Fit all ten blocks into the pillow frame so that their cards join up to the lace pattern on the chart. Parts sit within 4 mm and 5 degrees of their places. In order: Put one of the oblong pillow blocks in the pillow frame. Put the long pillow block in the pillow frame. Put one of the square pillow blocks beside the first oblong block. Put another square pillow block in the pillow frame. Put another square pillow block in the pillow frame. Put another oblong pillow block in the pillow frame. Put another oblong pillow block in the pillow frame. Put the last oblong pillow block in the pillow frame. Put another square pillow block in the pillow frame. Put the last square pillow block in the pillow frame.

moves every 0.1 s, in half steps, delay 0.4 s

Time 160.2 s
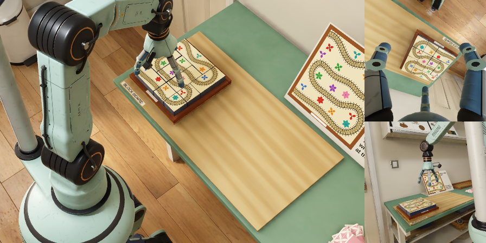C558 R463777470500600501438499578142t500417647i571541646m429541647e425668406

hold
hold
hold
hold
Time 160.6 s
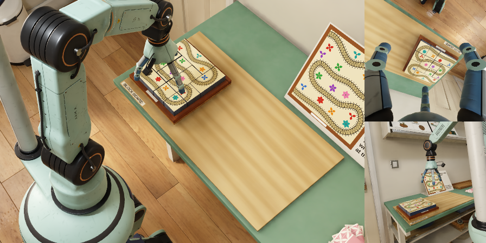C558 R463777466500600500438500578142t500417647i571541646m429541647e423668404

hold
hold
hold
hold
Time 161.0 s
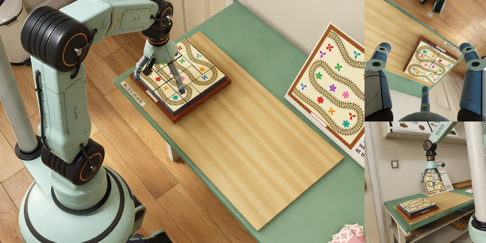C558 R463777466500600500438500578142t500417647i571541646m429541647e423668404

hold
hold
hold
hold
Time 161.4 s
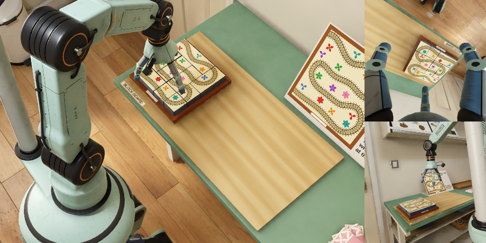C558 R463777466500600500438500578142t500417647i571541646m429541647e424668404

done
